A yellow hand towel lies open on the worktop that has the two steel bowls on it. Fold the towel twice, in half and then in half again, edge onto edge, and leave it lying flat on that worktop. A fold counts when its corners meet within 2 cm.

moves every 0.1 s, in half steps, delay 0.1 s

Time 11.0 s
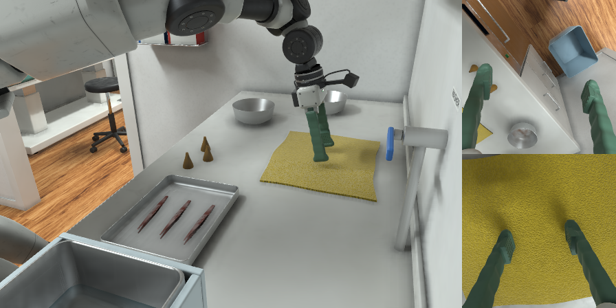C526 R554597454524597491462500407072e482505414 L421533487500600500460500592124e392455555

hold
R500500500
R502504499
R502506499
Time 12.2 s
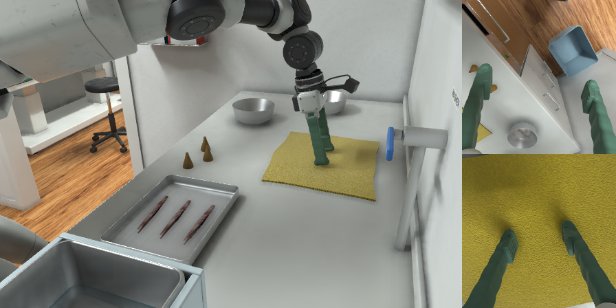C526 R554599454524597491462501407062e482506414 L421533487500600500460500592124e392455555

hold
hold
hold
R500508500500500500490
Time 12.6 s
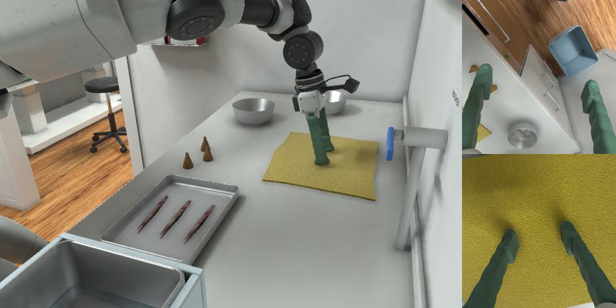C526 R554599453524597491462501407059e482506415 L420533487500600500460500592124e392455555

hold
R500508500500500500494
hold
R500508500500500500490
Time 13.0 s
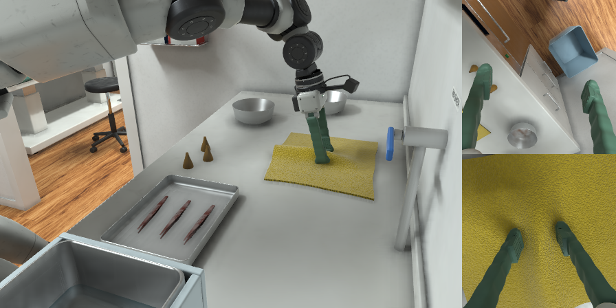C526 R554599454524597491462501407046e483506414 L420533487500600500460500592124e392455555

hold
R502508499500500500496
hold
R502508499498500501490
